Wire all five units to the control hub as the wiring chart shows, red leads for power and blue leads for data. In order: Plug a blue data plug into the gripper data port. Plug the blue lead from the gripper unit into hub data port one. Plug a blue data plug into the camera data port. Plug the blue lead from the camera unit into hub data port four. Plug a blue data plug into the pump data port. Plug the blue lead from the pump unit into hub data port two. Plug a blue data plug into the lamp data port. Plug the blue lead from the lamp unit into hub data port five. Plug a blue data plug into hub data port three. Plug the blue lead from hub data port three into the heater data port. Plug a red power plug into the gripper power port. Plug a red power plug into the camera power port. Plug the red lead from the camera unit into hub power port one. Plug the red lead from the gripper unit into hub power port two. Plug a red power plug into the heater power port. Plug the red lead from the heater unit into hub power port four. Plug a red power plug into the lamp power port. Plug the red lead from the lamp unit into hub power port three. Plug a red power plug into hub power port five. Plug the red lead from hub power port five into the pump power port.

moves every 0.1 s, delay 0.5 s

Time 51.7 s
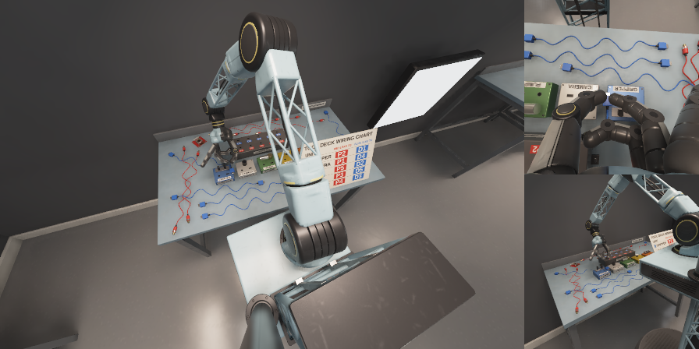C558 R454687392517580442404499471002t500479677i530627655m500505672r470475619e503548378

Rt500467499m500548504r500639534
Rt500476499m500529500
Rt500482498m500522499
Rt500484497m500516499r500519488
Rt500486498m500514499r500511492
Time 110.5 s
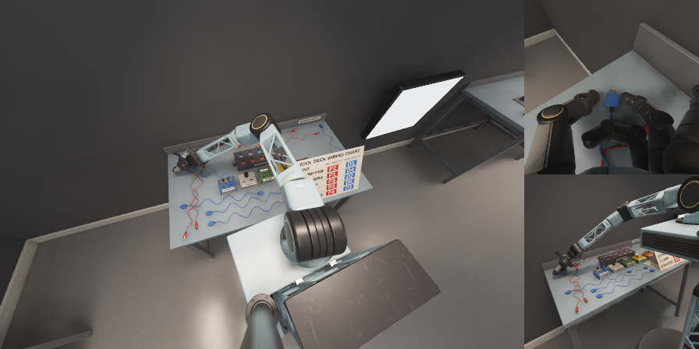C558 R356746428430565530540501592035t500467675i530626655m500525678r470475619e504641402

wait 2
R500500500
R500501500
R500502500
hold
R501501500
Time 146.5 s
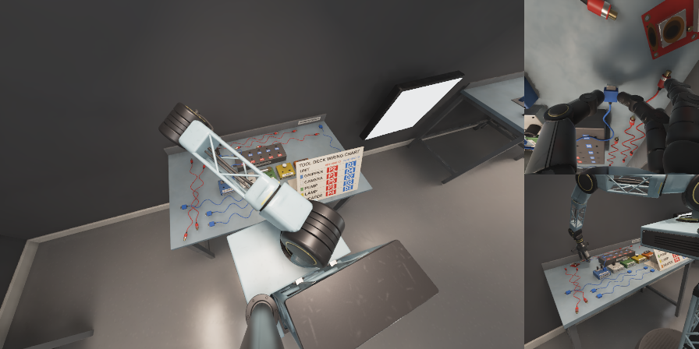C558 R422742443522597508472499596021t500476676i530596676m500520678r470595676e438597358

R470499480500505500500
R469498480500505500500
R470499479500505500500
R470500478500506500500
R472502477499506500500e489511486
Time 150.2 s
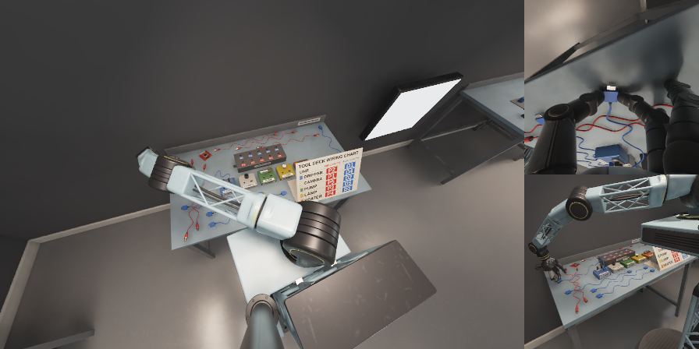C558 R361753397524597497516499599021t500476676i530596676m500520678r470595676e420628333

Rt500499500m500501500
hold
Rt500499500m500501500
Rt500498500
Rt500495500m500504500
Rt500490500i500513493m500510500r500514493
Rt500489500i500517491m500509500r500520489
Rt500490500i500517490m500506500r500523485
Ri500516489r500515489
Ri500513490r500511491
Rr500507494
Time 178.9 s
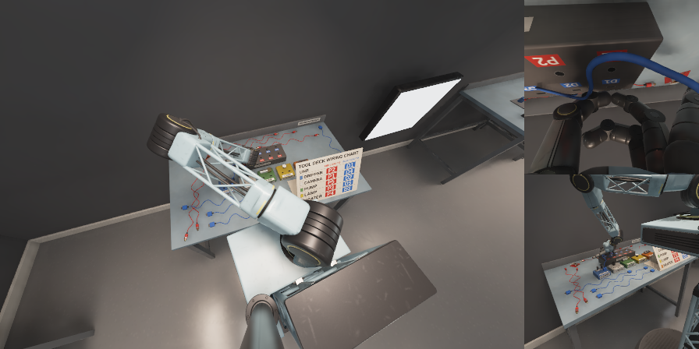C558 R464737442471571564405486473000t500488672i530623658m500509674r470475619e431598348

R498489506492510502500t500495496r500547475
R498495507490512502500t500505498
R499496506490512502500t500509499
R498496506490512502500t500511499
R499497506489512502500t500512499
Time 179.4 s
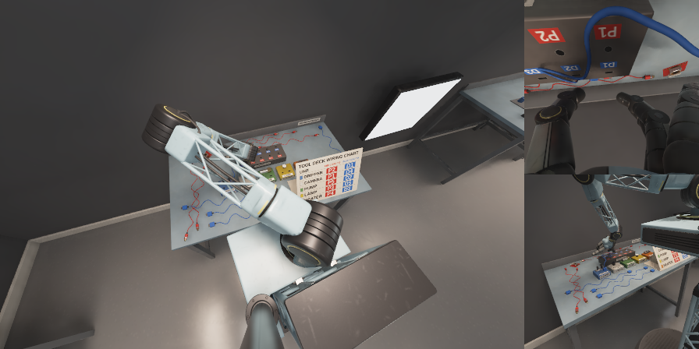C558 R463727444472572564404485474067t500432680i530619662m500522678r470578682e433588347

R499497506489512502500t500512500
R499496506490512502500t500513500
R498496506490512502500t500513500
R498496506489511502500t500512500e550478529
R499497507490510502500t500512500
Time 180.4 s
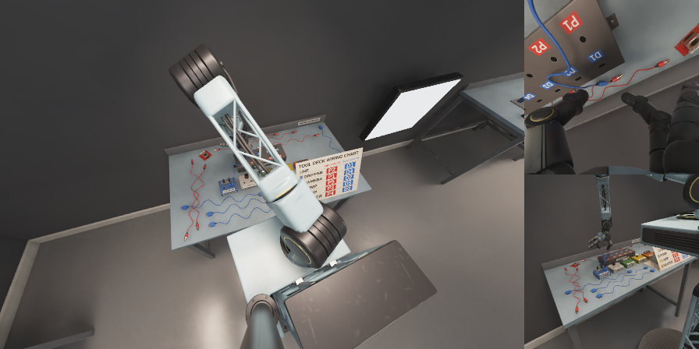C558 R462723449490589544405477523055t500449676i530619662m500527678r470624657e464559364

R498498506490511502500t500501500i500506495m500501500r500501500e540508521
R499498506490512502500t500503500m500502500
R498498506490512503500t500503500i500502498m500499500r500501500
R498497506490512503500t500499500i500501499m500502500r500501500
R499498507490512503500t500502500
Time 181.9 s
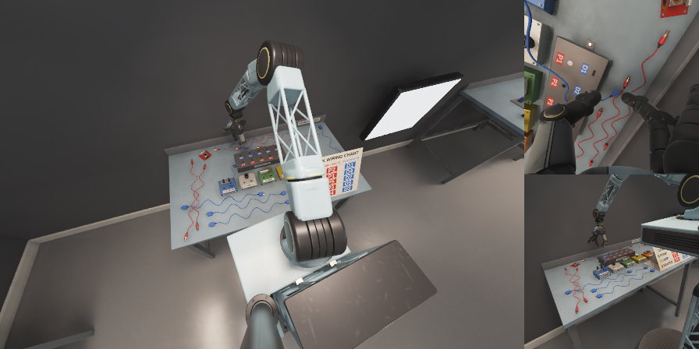C558 R459719458494600500440496580035t500470675i530625657m500528678r470624658e513568392

hold
hold
R501501501500503501500
R502503502500506502500
R504505503500509503500
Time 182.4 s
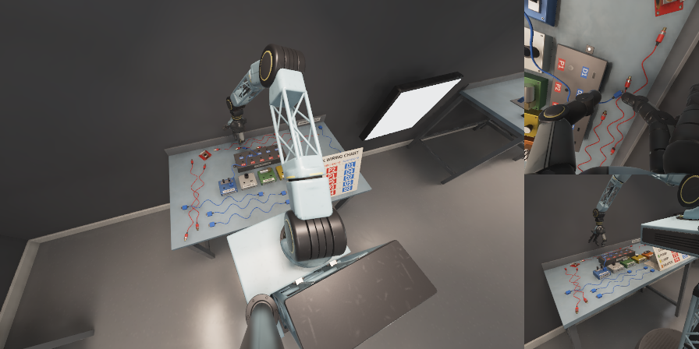C558 R459718459493600495446500584034t500470675i530625657m500528678r470624658e515570394

R504505504500511503500
R504505505500513503500
R504506505500515504500
R505507506500515504500
R505507505500515504500
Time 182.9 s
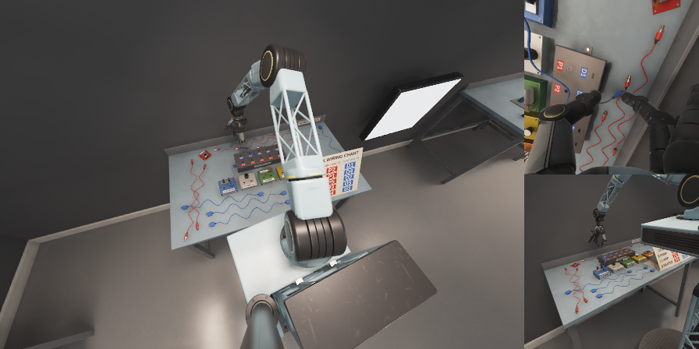C558 R460718460492600496448499586034t500470675i530625657m500528678r470624658e516571394

R505507505500515505500
R505507505500515505500
R506507506500515504500
R505507506501514504500
R504507505501514504500
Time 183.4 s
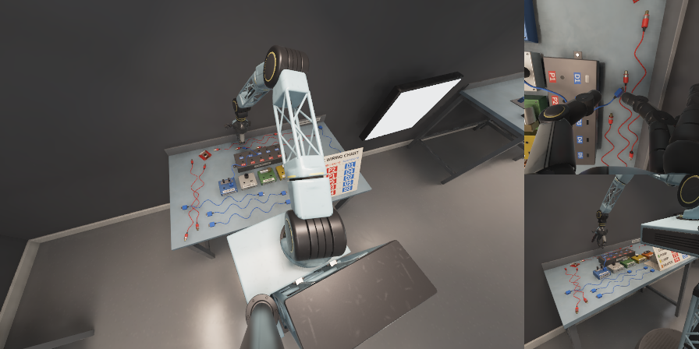C558 R462722462484599499472497596034t500470675i530625657m500528678r470624658e518572395

R504506505500515504500
R504506505500515504500
R504507505500515504500
R505507506501515504500
R505507506501515504500
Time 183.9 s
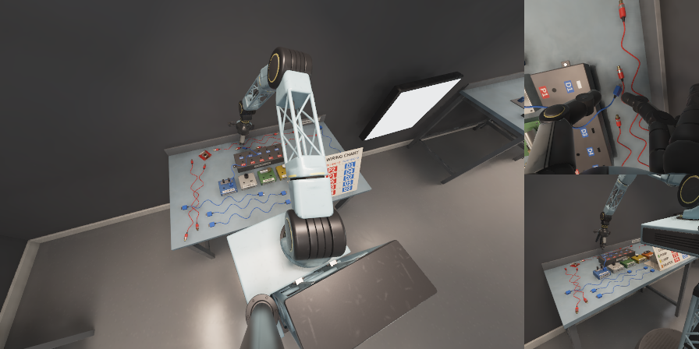C558 R464726466477597504500496600034t500470675i530625657m500528678r470624658e522573396

R505507505500514504500
R504507505500514504500
R504506505501514504500
R503505504501513504500
R502504503500510503500
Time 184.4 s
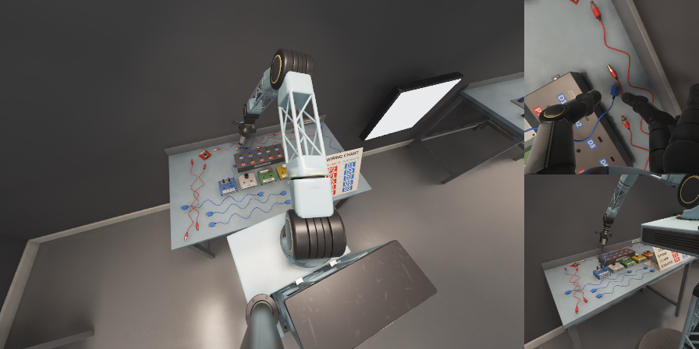C558 R466729468473596510525497597034t500470675i530625657m500528678r470624658e524575397

R502503502500507502500
R501502501500504501500
hold
hold
R500504500
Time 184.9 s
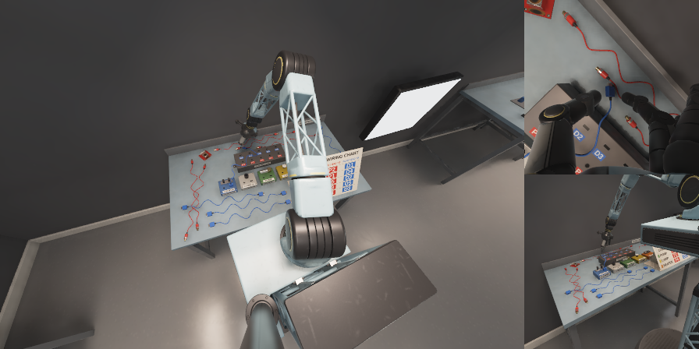C558 R468733471470593519550499587034t500470675i530625657m500528678r470624658e525576398

R500508499
R500513499
R501515499
R501517499
R500519499
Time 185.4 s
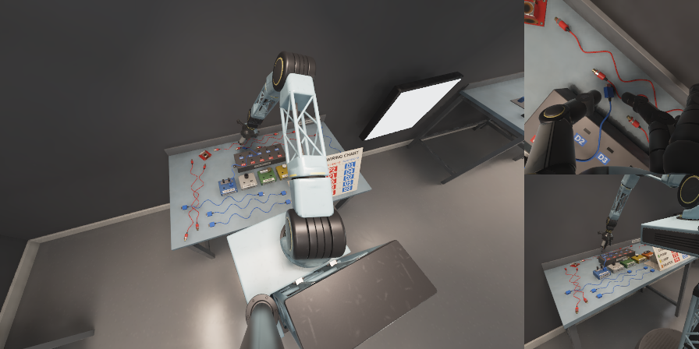C558 R469734472469593521558500582034t500470675i530625657m500528678r470624658e525577398

R500519499
R500516499
R500513499
R500509499
R500505499
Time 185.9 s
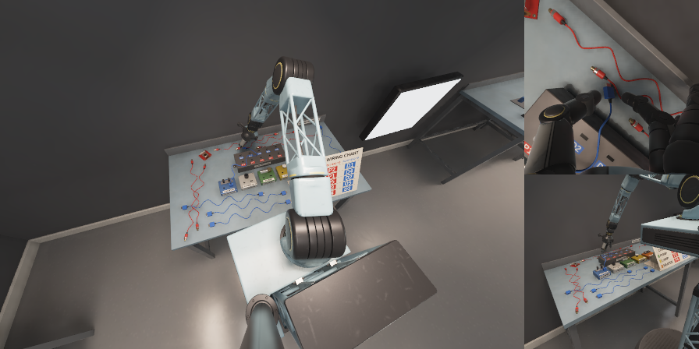C558 R469741472469593521557500582034t500470675i530625657m500528678r470624658e525582400

hold
hold
R500500500
R500502500
R500504500
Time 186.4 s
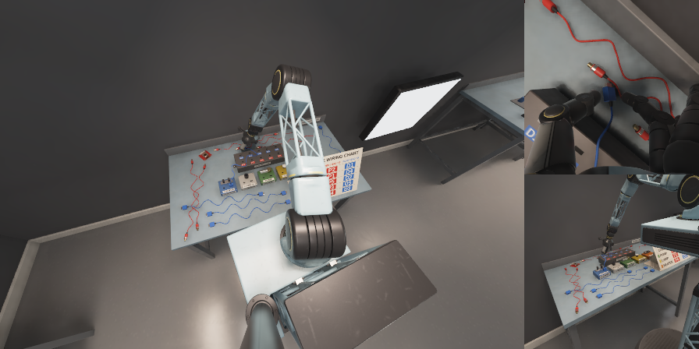C558 R469749471469593521557500582034t500470675i530625657m500528678r470624658e525589402

R500504500
R500504500
R500504500
R500504500
R500503500
R500503499
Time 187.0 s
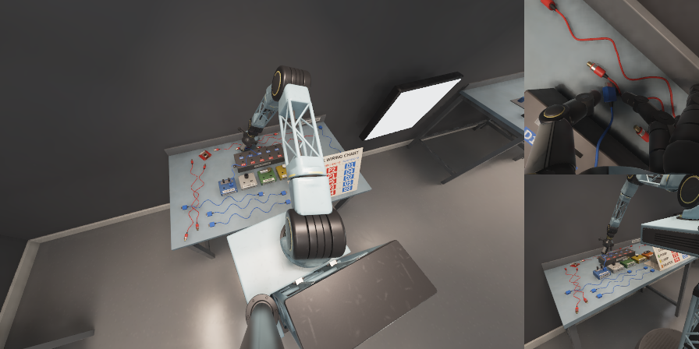C558 R469750471469593521558500582034t500470675i530625657m500528678r470624658e525590402

hold
hold
hold
R500500500t500503500m500496500r500501499
Rt500504500m500495500
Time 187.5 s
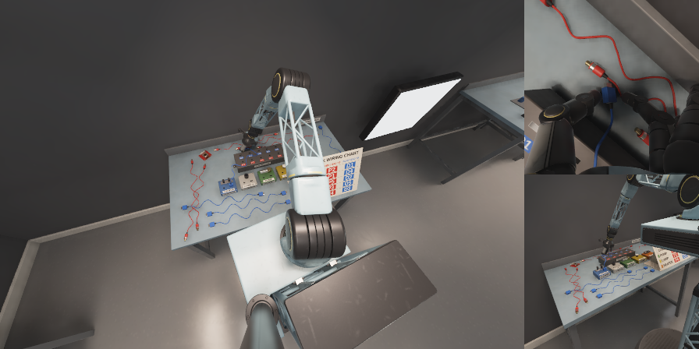C558 R469752472469593521558500582034t500470675i530625657m500528678r470624658e525591403

Rm500495500
Rt500504501m500495500
Rt500504501m500495500
Rt500504500m500495500
Rt500505500m500495500
Rt500506500m500494500
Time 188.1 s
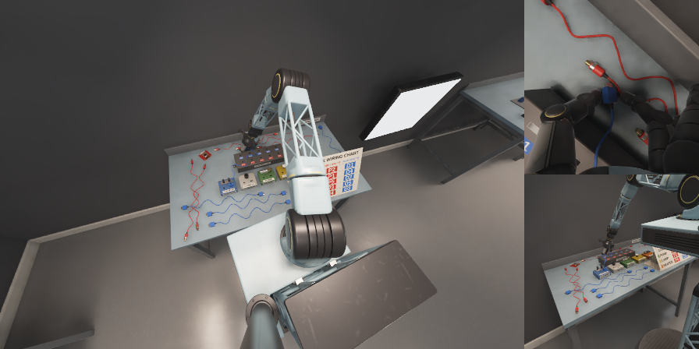C558 R469752471469593521558500582028t500472675i530625657m500524678r470623658e525592403

Rm500494500
Rt500505500m500494500
Rt500502499m500497499
Rt500506498i500497502m500491496r500500499
Rt500510497i500493506m500485494r500496503
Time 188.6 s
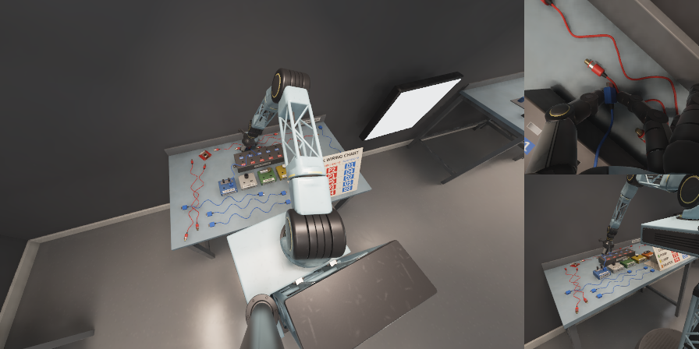C558 R469752471469593521558500582017t500478676i530625657m500518678r470623659e525592403

Rt500511496i500493506m500483493r500492506
Ri500492506r500493506
Ri500492506r500495504
Ri500492506r500498502
R500497500t500515494i500492505m500475489r500499501
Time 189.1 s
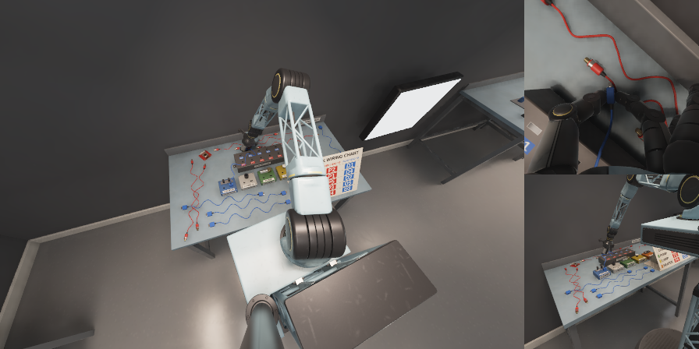C558 R469752471469593521558500582009t500482676i530623658m500514679r470621660e525592403

R499491500t500523489i500492505m500464480
R499483501t500524488i500492505m500463478r500499500
R499476501i500492505m500463478r500499501
R499472501500499499500i500492504r500498501
R498472498498496496500i500494503r500495503e489476491
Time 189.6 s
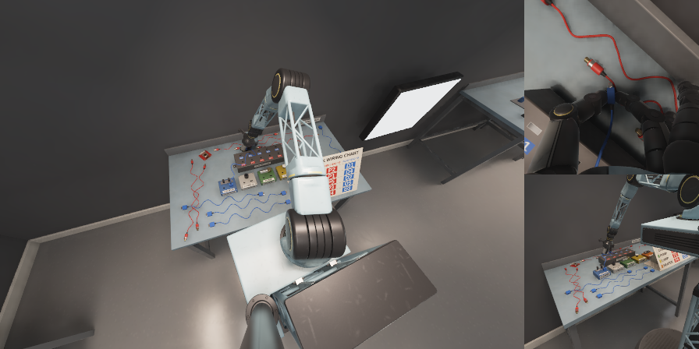C558 R469752471469593521558500582008t500483676i530612667m500514679r470610669e525592403

R497475495496493493500i500495502r500496502
R496478493495491490500i500496502r500496502
R494480490494490488500r500496502
R493480489494490488500r500495502
R493480490494490488500
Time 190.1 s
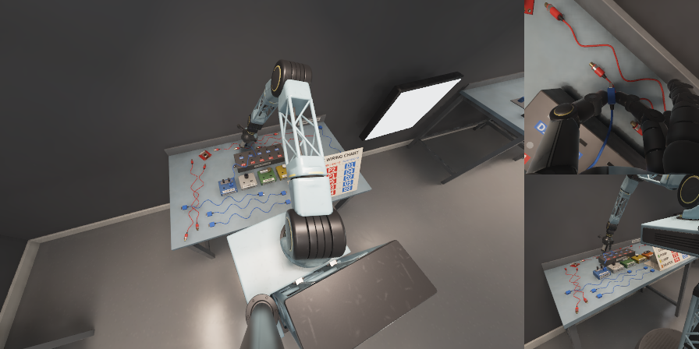C558 R468742472470593521557500582006t500484675i530599674m500513678r470608670e524584400

R494481490494490487500r500496502
R494483490495490487500r500495502
R493487490496491486500
R495492491497492485500
R495498491499492484500
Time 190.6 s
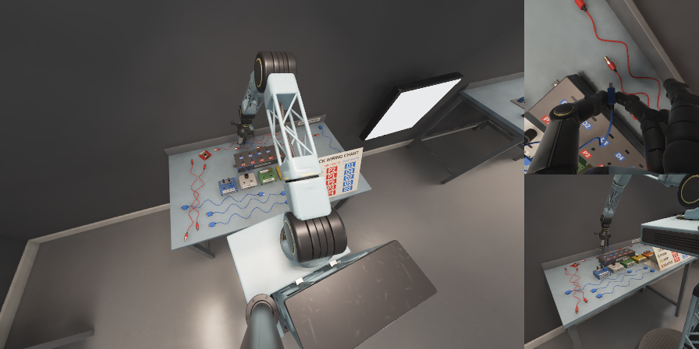C558 R467731467483598510544499590006t500484675i530595676m500513678r470602673e510574394

R496501491500493484500
R495502491501494484500
R495502492501494484500
R495502492501493483500
R496502492501493483500
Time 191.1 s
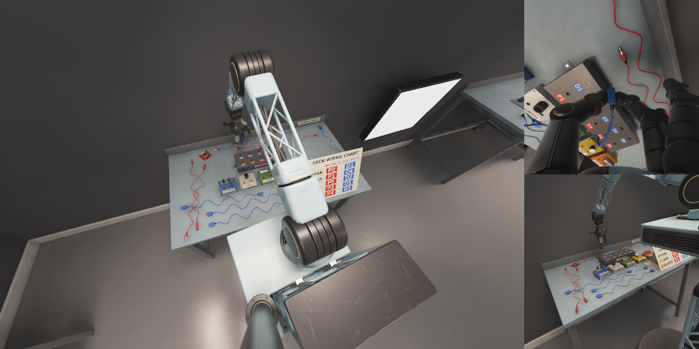C558 R464724462505600501527498596006t500484675i530595676m500513678r470595676e492571388

R496502491501493483500
R497503491501493484500
R495503492501494484500
R496503491501494484500
R496503491501493483500
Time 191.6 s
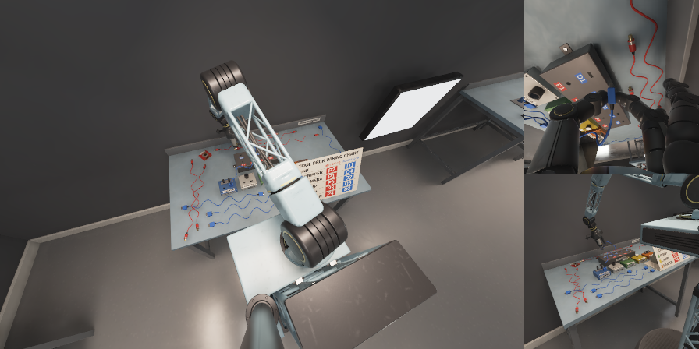C558 R462724457535594504513491599006t500484675i530595677m500513678r470595676e472576380

R496503491501493483500
R496503490501493484500
R496503491501493484500
R496503491501494484500
R497505491501495486500
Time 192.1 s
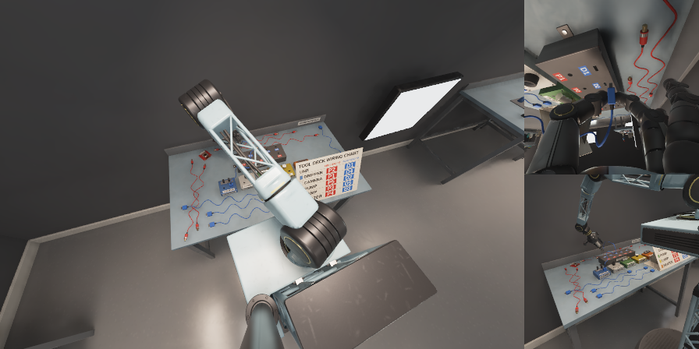C558 R461725453559580511498488599006t500484675i530595677m500513678r470595676e455586371

R499510492501496489500
R501514494500497493500
R501516496e497517500
R501512498500499499500
R501506498
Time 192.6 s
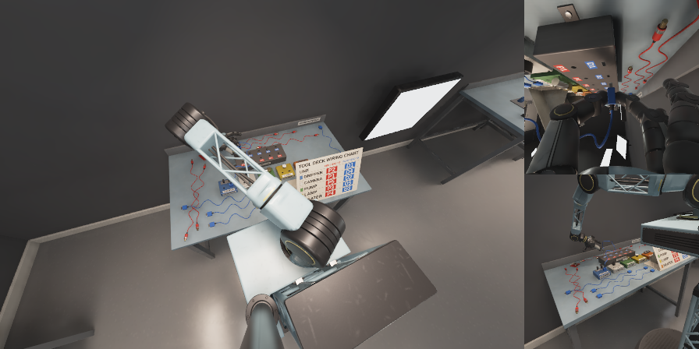C558 R459726448577561520483489598006t500484675i530595677m500513678r470595676e441600362

hold
hold
hold
hold
R500500500
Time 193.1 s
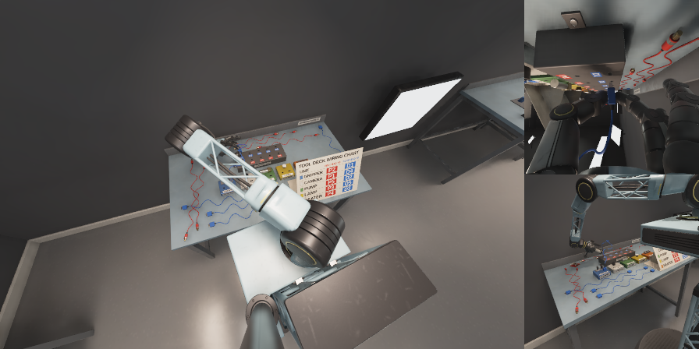C558 R459732446581554523479491597006t500484675i530595677m500513678r470595676e437609359

hold
hold
hold
hold
hold
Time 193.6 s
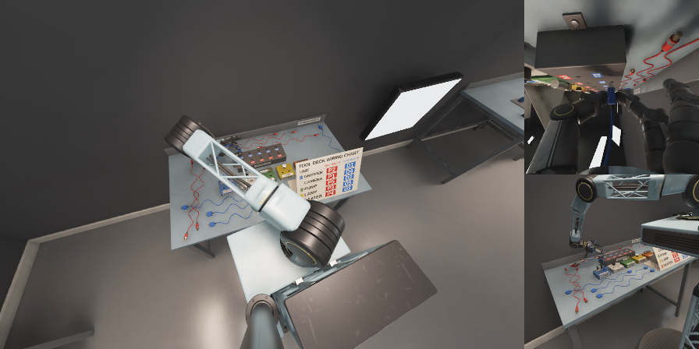C558 R459732446581554523479491597006t500484675i530595677m500513678r470595676e437609359

R500501500500499500500
R501503500501498499500
R501504500501498499500
R501504499501497499500
R501503500501497499500
R501503500501497499500
R501503500
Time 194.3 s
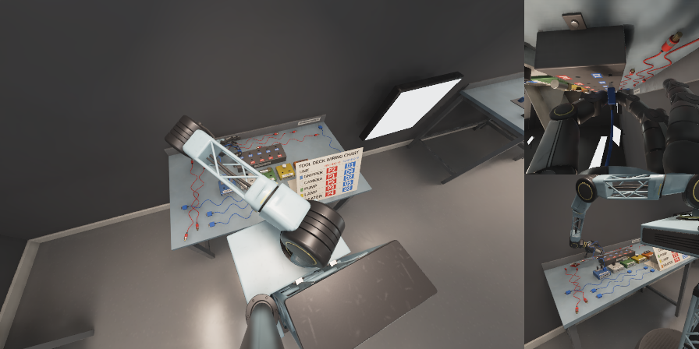C558 R459732446581554523478491597006t500484675i530595677m500513678r470595676e436610359

R501503499500498500500
R501503500
R500503500
R500503500
hold
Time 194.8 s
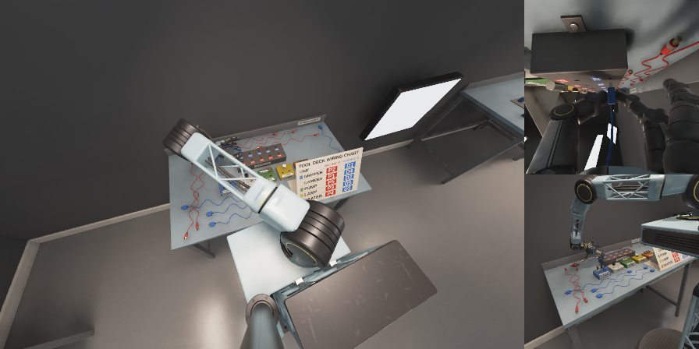C558 R460734446581552528473490596006t500484675i530595677m500513678r470595676e435611357

R500501500
R500502500
hold
R500502500
R500502500
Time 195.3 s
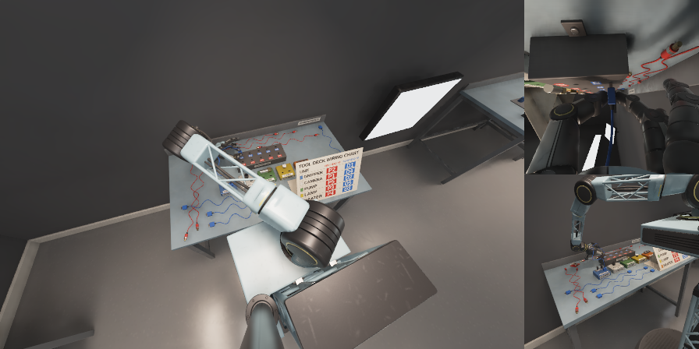C558 R460736446580552529472490595006t500484675i530595677m500513678r470595676e434612356

R500502500
R500502500
R500500500
hold
hold
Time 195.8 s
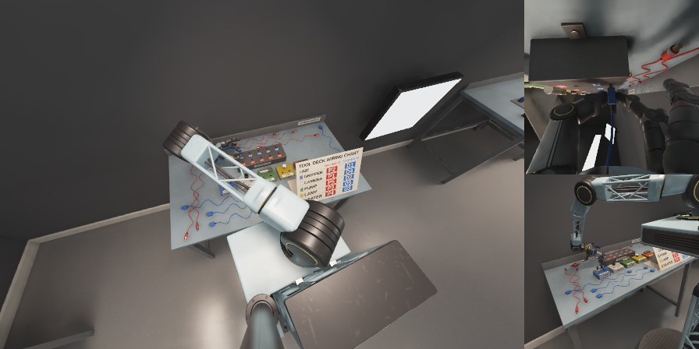C558 R460737446580552529472490595006t500484675i530595677m500513678r470595676e434613356

hold
hold
hold
hold
hold
R501501500
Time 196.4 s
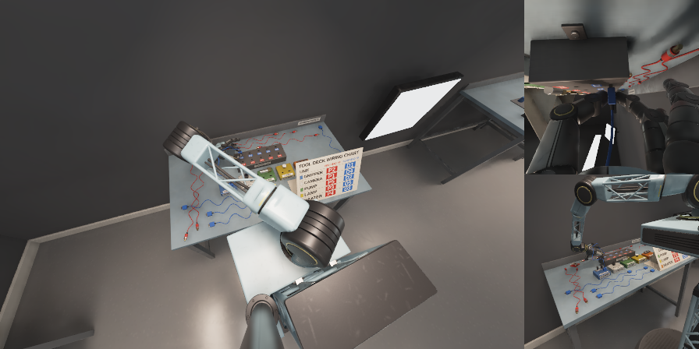C558 R460737446580552529472490595006t500484675i530595677m500513678r470595676e434613356

R500502500
R500502500
R500503500
R501504500
hold
R501504500
hold
R500505500500500500500
R500505500
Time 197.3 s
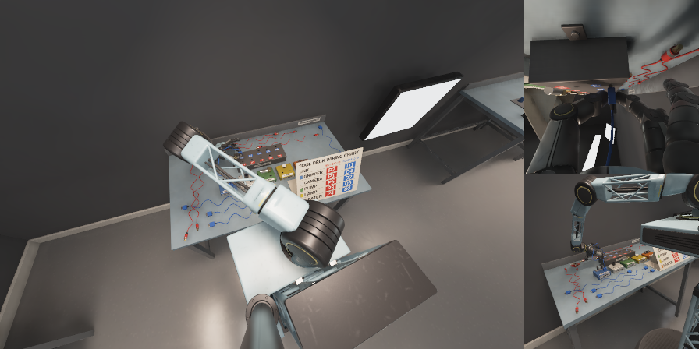C558 R460737446580552530472490595006t500484675i530595677m500513678r470595676e434614356

R501506500
R501506500
R501506500
R501506500
hold
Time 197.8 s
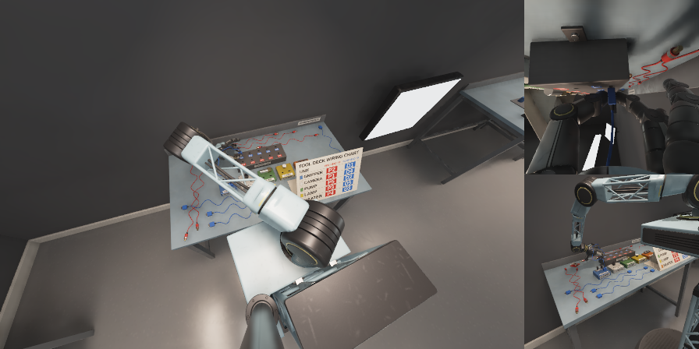C558 R460738446581551530472489595006t500484675i530595677m500513678r470595676e434614357

R501506500
hold
R500507500
R500508500
hold
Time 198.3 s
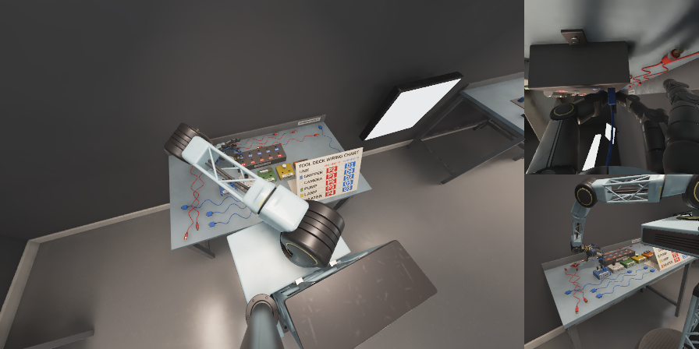C558 R460739446581551530472489595006t500484675i530595677m500513678r470595676e434615357

R500509500
hold
R500501501500500500500
R500501500
hold
hold
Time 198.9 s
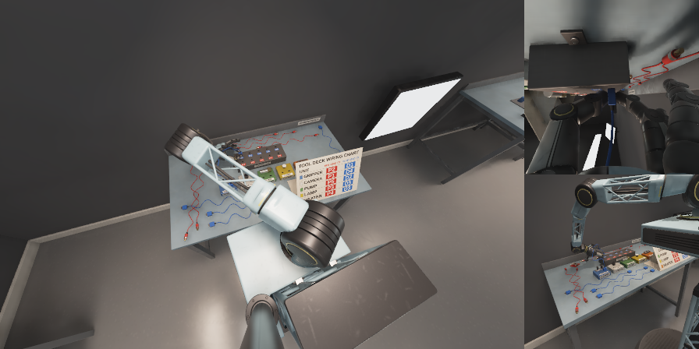C558 R460739446581551530472489595006t500484675i530595677m500513678r470595676e434616357

hold
hold
R500501500t500517492m500471485
Rt500506498m500490496
Rt500499500m500500501
Rm500501500
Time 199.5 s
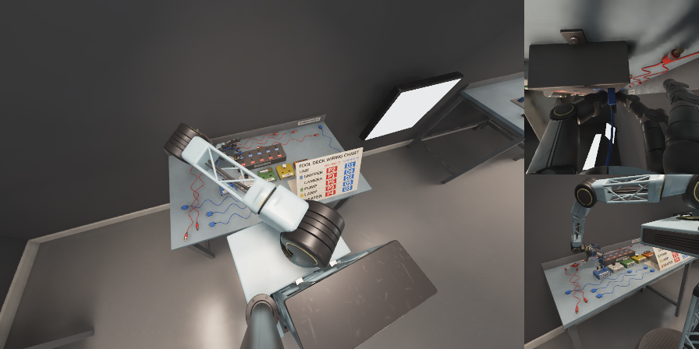C558 R460739446581551530472489595006t500484675i530595677m500513678r470595676e434615356

R500501500t500499500
Rm500500499
Rt500498499m500502499
Rt500493500i500510495m500508499r500510495
Rt500487500i500517491m500513499r500519489
Rt500487501i500517490m500511500r500520488
Rt500488501i500516489m500506500r500519487
Rt500491501i500514490r500513491
Rt500492501i500512491r500508494
Rr500504497
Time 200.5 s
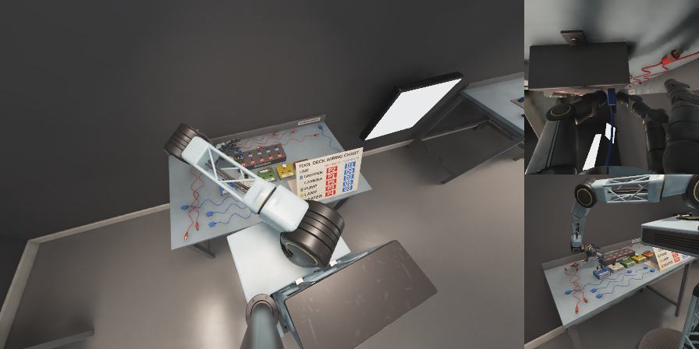C558 R460739446581551530472489595015t500480675i530596676m500518678r470596675e434615356

Ri500503497r500501499
Rr500503497
Rt500497501i500501499r500502498
Rt500498501i500504496r500503497
R497498498
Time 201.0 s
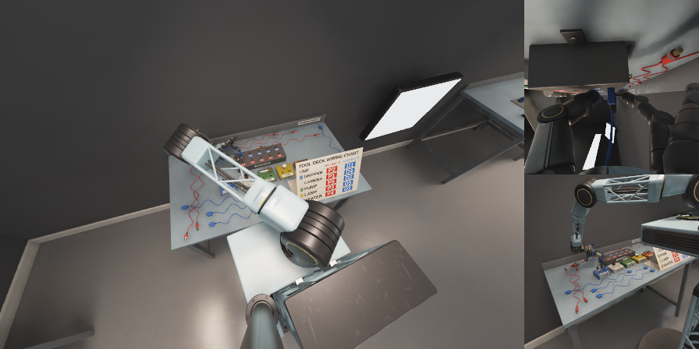C558 R460739446581551530472489595037t500468675i530622660m500528678r470623658e434615356

R492495496t500499501i500504497
R486489495t500502500
R482485493t500504500i500502498
R480481492t500505499
R478479492
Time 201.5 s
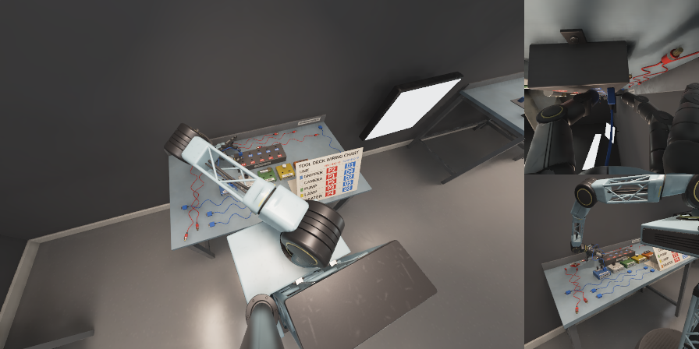C558 R459739446581551530472490595039t500466676i530622659m500528678r470622659e434615356

R478477492t500503500
R479476492
R480475493
R480476492
R480476492
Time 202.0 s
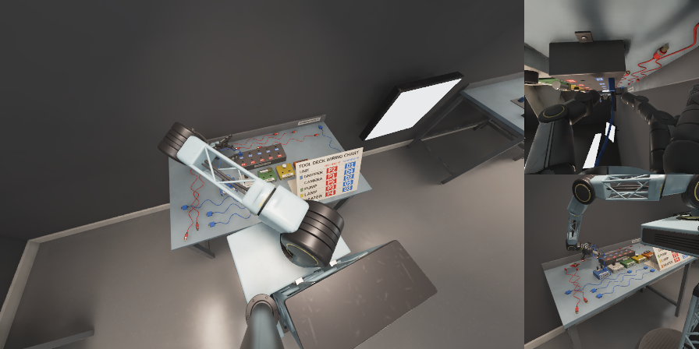C558 R451731442581551530472489595036t500468676i530625656m500528678r470622659e432611353

R481477492
R485482494
R489487496
R495493498
R499497499
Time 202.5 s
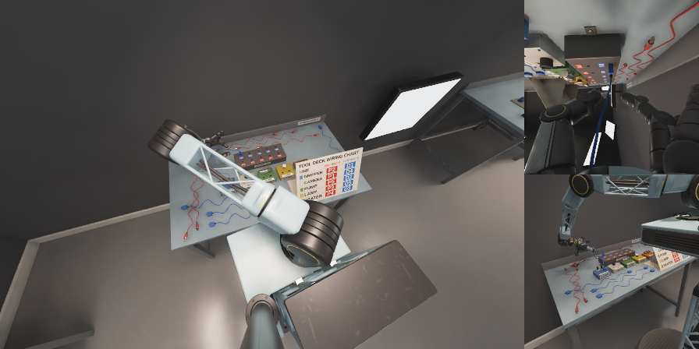C558 R440719438580551530471489595034t500470676i530625657m500528678r470622659e430604348

hold
hold
R494501499
R488502498
R481503497
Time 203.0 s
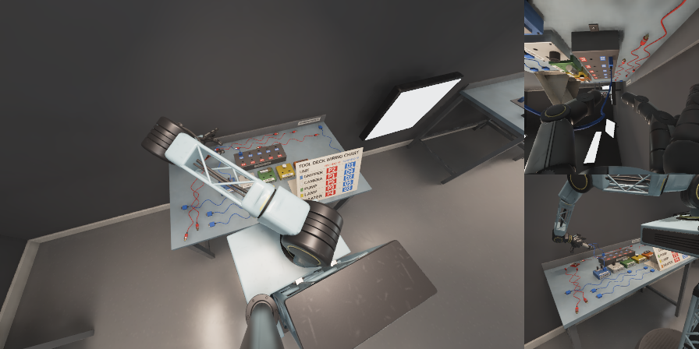C558 R434711436581551530472489595034t500470676i530625657m500528678r470622659e429599345

R476503496
R471504495
R470505494
R470505494
R471505495
R472505495
